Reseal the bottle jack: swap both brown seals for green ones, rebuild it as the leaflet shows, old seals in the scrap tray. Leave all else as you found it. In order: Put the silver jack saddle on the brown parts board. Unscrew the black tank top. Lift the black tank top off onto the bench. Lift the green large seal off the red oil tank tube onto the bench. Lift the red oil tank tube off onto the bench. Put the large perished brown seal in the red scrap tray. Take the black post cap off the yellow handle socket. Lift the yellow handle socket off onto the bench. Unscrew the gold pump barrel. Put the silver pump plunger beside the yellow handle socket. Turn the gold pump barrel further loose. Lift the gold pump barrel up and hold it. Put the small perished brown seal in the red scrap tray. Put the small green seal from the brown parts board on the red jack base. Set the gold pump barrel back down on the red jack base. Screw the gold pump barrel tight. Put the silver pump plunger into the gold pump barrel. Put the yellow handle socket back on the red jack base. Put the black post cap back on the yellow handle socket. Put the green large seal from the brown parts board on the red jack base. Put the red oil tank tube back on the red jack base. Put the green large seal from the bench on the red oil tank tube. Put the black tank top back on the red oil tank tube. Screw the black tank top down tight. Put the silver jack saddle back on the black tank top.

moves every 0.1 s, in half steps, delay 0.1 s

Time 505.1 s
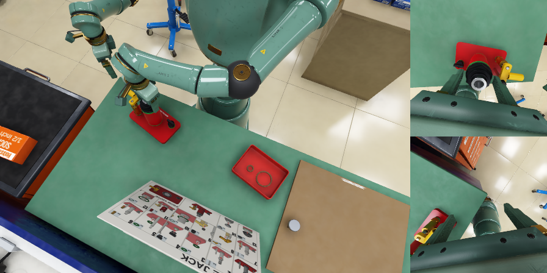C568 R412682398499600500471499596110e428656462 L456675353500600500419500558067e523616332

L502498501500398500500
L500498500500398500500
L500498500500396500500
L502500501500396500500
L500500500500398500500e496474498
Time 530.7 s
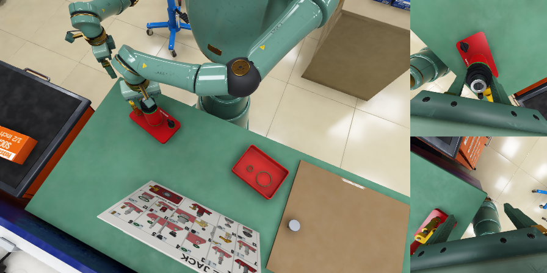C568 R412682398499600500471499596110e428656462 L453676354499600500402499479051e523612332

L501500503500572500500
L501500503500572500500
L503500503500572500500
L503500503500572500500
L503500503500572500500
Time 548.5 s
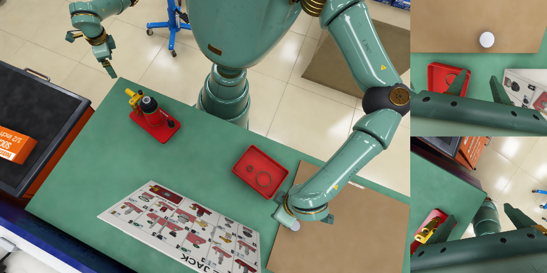C568 R412682398499600500471500596110e428656462 L559691265500600500440500420053e605614316

L553530455498488499500
L545526465498490499500
L534518475498492499500
L517510485
hold
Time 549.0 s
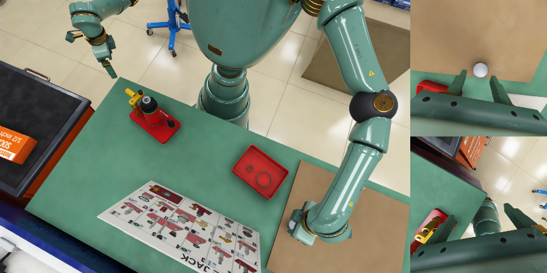C568 R412682398498600500471499596110e428656462 L572699254500600500449500414053e599618315

hold
L499498502
hold
hold
hold
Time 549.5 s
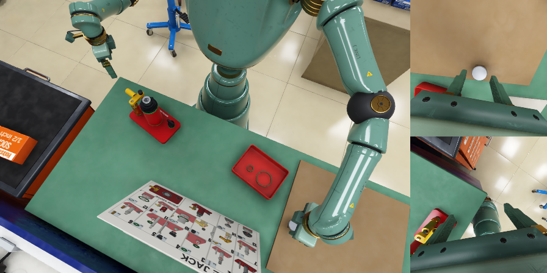C568 R412682398499600500471499596110e428656462 L572699254500600500449500414053e599618315

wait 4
L500504500
L501510498
L501518498
L501520498
L500522500
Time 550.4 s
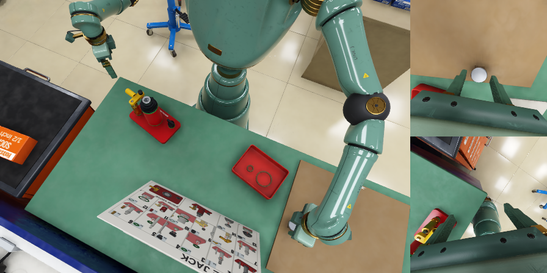C568 R412682398499600500471499596110e428656462 L572702253500600500449500414053e597620315

L500522500
L500518500
L500512500
L502506501
L502502501
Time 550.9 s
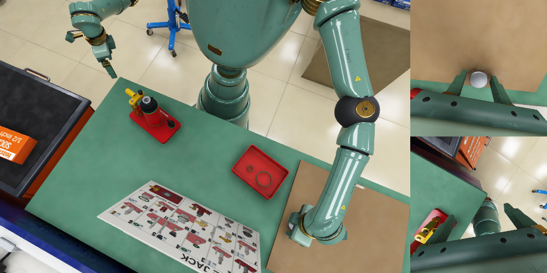C568 R412682398499600500471499596110e428656462 L572707253500600500449500414053e593623315

hold
hold
L500500500500500500493
hold
L500498500500500500493
hold
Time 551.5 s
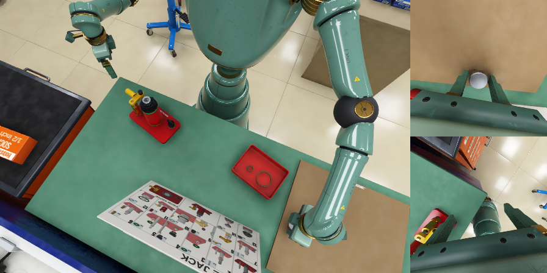C568 R412682398499600500471499596110e428656462 L572707253500600500449500414041e593623315

L500498500500500500493
hold
L499500502500500500493
hold
hold
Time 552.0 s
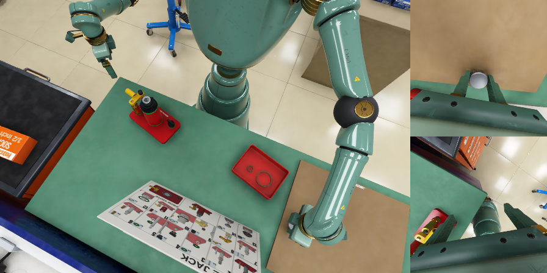C568 R412682398499600500471499596110e428656462 L572707253500600500449500414037e593623315

L502500501500500500504
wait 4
L500494500
L500488500
L501478498
L502472501
L502468501
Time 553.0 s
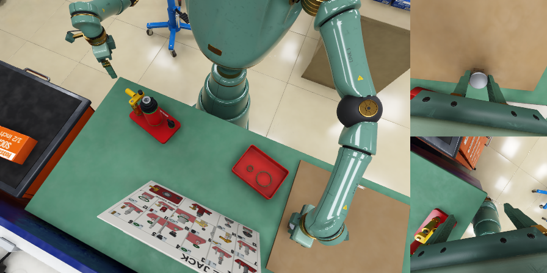C568 R412682398499600500471499596110e428656462 L572704253500600500449500414037e594622315

L502470501
L500476500
L497482501
hold
hold
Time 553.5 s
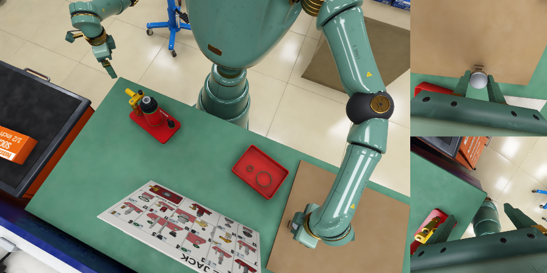C568 R412682398499600500471499596110e428656462 L572698253500600499449500414037e598619315

hold
L489488511
L476478522
L461466536
L449460544e525470502
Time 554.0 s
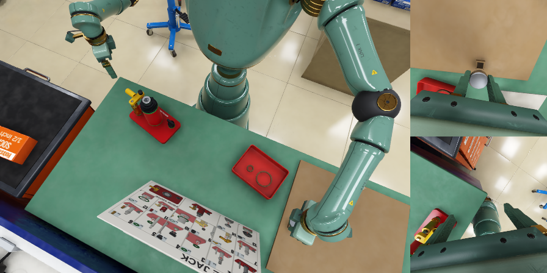C568 R412682398499600500471499596110e428656462 L569695256500600499449499414037e601617315

L441456547
L440456551
L440454551
L441454549
L435462551
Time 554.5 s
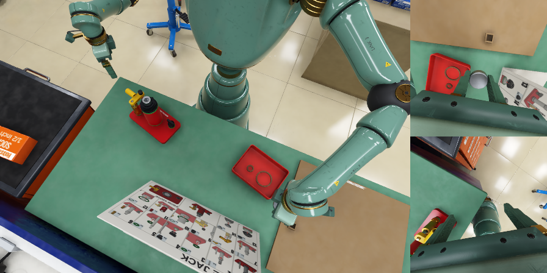C568 R412682398499600500471499596110e428656462 L554684268500600499449499414037e606611316

L430472553
L429476557
L430476558
L430476558
L431476556e464488487
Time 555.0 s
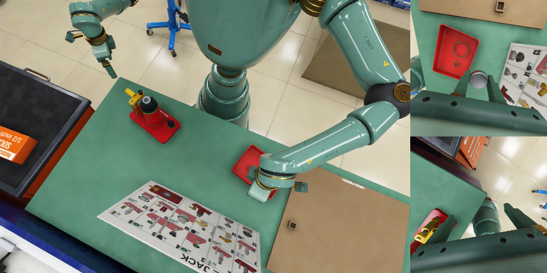C568 R412682398499600500471499596110e428656462 L536677282500600499450499414037e602609314

L431476556
L433476557
L434478559
L434476559
L433476557
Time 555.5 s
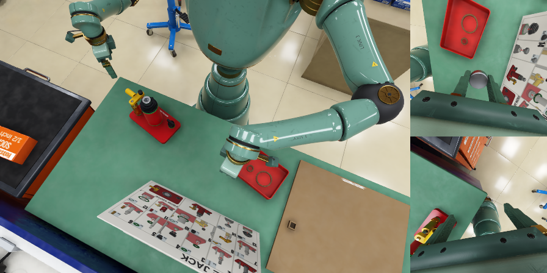C568 R412682398499600500471499596110e428656462 L518672297500600499450500414037e592606311

L431478556
L431478556
L432478558
L434478559
L435476557
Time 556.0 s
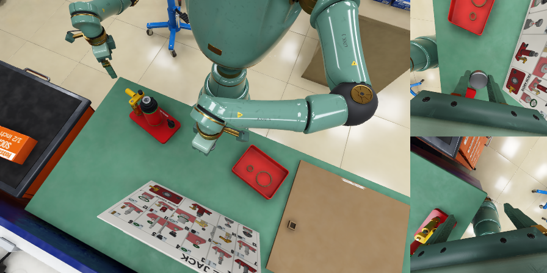C568 R412682398498600500471499596110e428656462 L500666312500600499449500414037e577604309

L433474557
L433474557
L431476556
L432476554
L435484551
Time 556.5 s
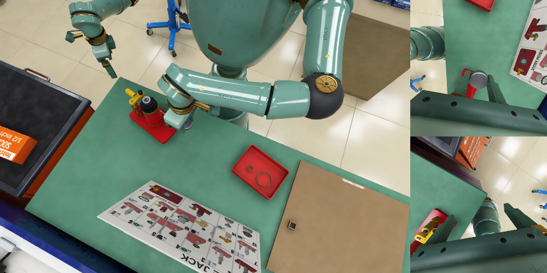C568 R412682398498600500471499596110e428656462 L483660327501600499449500414037e558600311

L438492550
L441498549
L439500548
L439498548
L440498551
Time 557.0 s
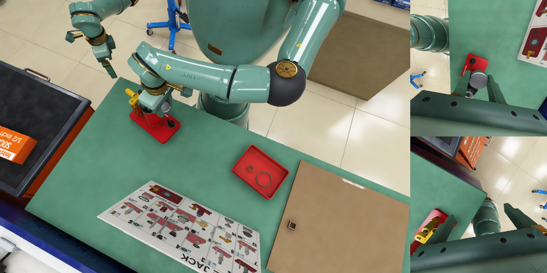C568 R412682398498600500471499596110e428656462 L466659339501600500449500414037e540598318

L440498551
L442500550
L453500541
L466500529
L483500515
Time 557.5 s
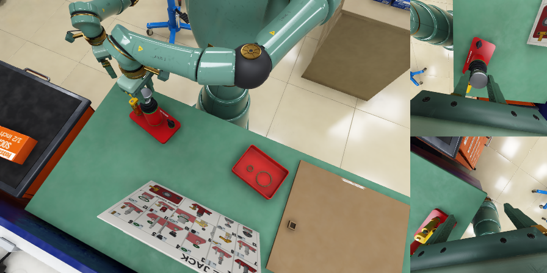C568 R412682398499600500471499596110e428656462 L452659351501600500449500414037e525598328

hold
hold
hold
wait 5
L502500501
L502504501
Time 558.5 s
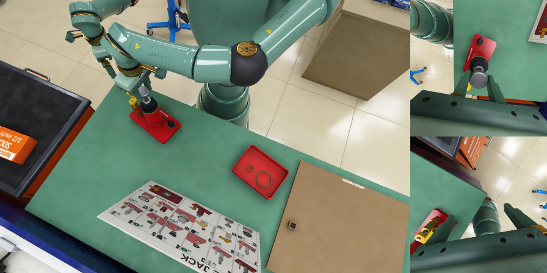C568 R412682398499600500471499596110e428656462 L451659352500600500449500414037e523599330

L502508501
L502512501
L502512501
L502512501
L500508500
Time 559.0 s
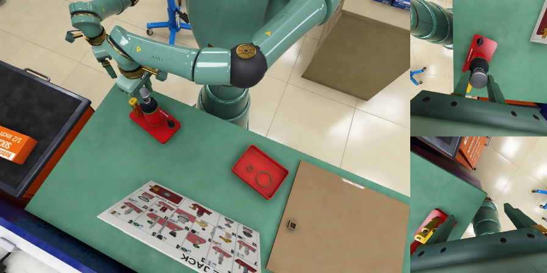C568 R412682398499600500471500596110e428656462 L451662353500600500449500414037e523600330

L501506498
hold
L502500501
hold
hold
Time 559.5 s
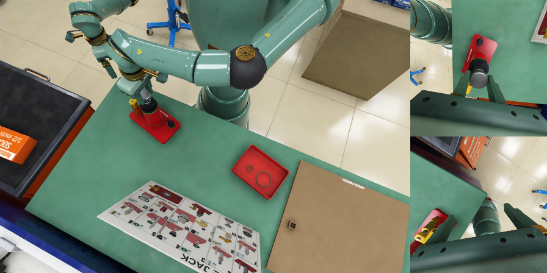C568 R412682398499600500471499596110e428656462 L451664352500600500449500414037e523601330

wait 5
L500500500
hold
L500500500
L500502500
L500504500
L500504500
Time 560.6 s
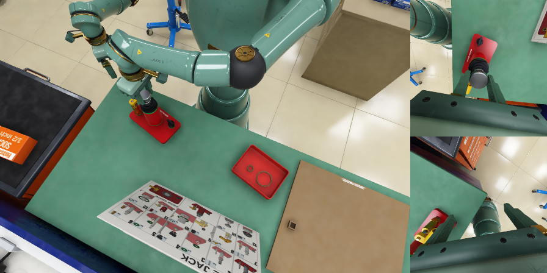C568 R412682398499600500471499596110e428656462 L451664352500600500449500414037e523602331

L500502500
L500502500
L502502501
L502504501
hold
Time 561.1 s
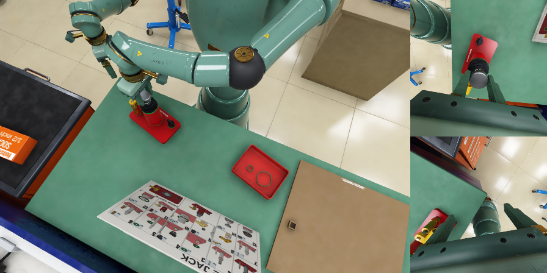C568 R412682398499600500471500596110e428656462 L450665352500600500449500414037e522603331

L500500500
hold
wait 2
L502500501
L502502501
L502504501
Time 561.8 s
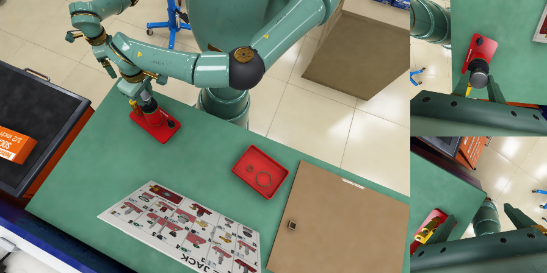C568 R412682398499600500471500596110e428656462 L450666352500600500449500414037e522603331

L502506501
L502508501
L502508501
L502506501
L500506500
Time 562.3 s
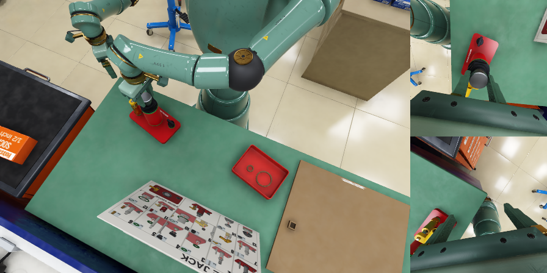C568 R412682398499600500471500596110e428656462 L450668352500600500449500414037e522604331

L500506500
hold
hold
L500504500500500500523
L502502501
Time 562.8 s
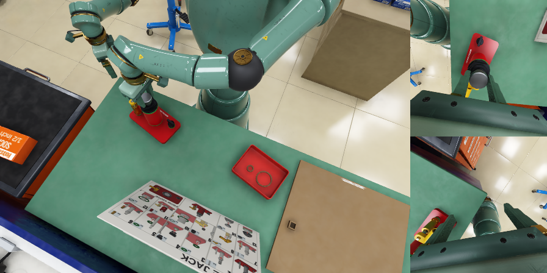C568 R412682398499600500471500596110e428656462 L450669352500600500449500414037e522605331

hold
hold
hold
L502486501
L503472499
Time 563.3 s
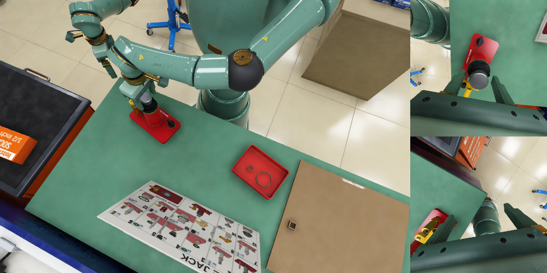C568 R412682398499600500471500596110e428656462 L451669352500600499449500414060e522605331

L505456498
L510450496
L533460483
L559478468500500500540
L571488460500500500540
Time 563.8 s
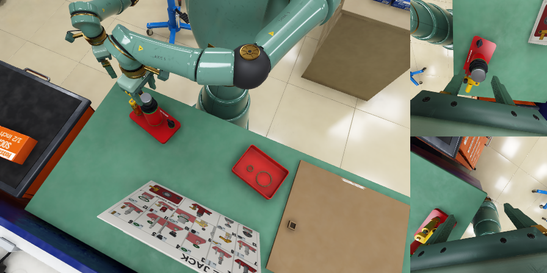C568 R412682398499600500471500596110e428656462 L454659351500600499449499414060e526599328

L573490459501500498535
L572490463
L569492464
L571492465
L573492465
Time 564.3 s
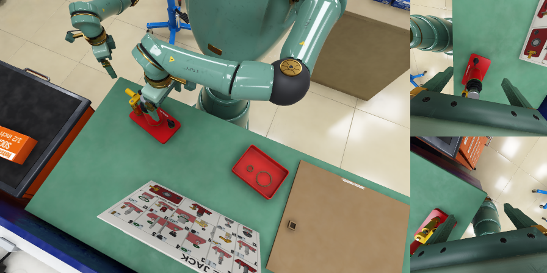C568 R412682398499600500471500596110e428656462 L472657341500600499449499414110e543596316

L574498468
L574502468
L574504468
L575502466
L577502467
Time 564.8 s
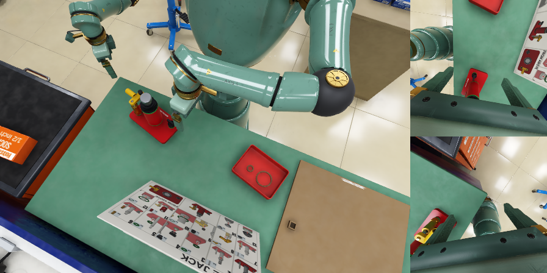C568 R412682398499600500471500596110e428656462 L490656332500600499449499414110e563595310

L576504469
L576504469
L574502468
L573500470
L571500471500500500500
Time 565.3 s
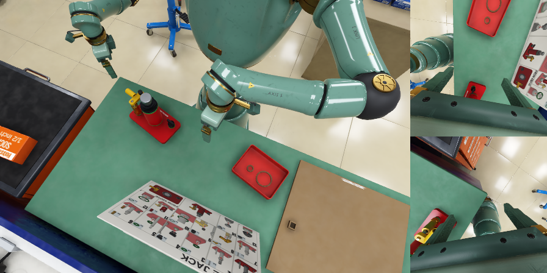C568 R412682398499600500471500596110e428656462 L510657323500600499449499414110e584596309

L559500477
L542500483
L522500490
hold
hold
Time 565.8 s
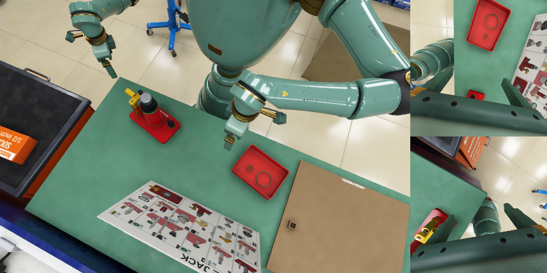C568 R412682398499600500471500596110e428656462 L523657318500600499449499414110e598597312

hold
hold
hold
hold
hold
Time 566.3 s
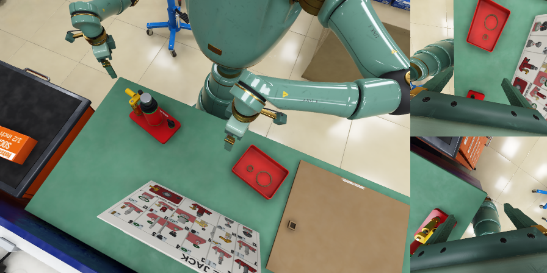C568 R412682398499600500471499596110e428656462 L523657318500600499449499414110e598597312

hold
hold
hold
hold
hold
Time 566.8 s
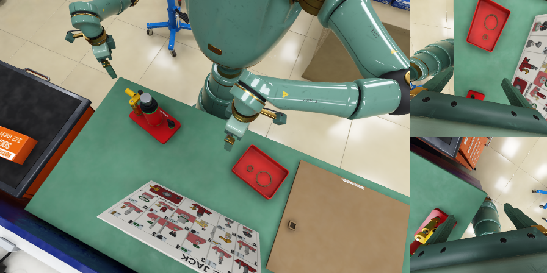C568 R412682398499600500471499596110e428656462 L523657318500600499449499414110e598597312

done
